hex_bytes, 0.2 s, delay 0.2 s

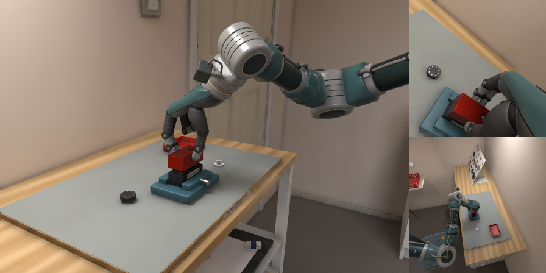R -32 230 627, 0 100 0, -86 0 51, 28, tips 15 25 124, 24 69 125, 6 69 126, -10 41 57, -22 42 51. Base. Camera 318, 1 30 95, 100 -2 0

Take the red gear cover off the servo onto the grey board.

80080875D800800800DBF800800800800800800800800800800800800800800800800800800
